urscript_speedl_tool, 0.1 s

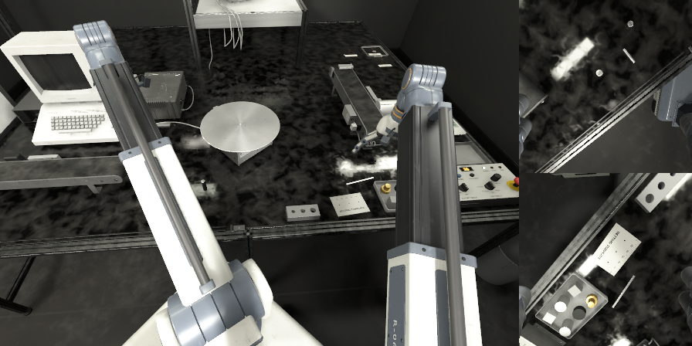R 354 525 503, 0 100 0, -76 0 65, 126, tips 0 -75 146, 12 74 147, -12 74 147. L -348 464 563, 0 100 0, 76 0 -65, 126, tips 0 75 145, 12 -74 147, -12 -74 147. Camera 1572, 0 76 65, 100 0 0

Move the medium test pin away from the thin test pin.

speedl(in_tool([0.000, 0.000, -0.001, 0.00, 0.00, 0.00]), a=5) # right
rq_move(0) # right
set_thumb([0.000, 0.000, 0.000]) # right
set_index([0.000, 0.000, 0.000]) # right
set_middle([0.000, 0.000, 0.000]) # right
speedl(in_tool([0.002, -0.004, -0.004, 0.00, 0.00, 0.00]), a=5) # left
rq_move(0) # left
set_thumb([0.000, -0.010, 0.000]) # left
set_index([0.000, 0.010, 0.000]) # left
set_middle([0.000, 0.010, 0.000]) # left
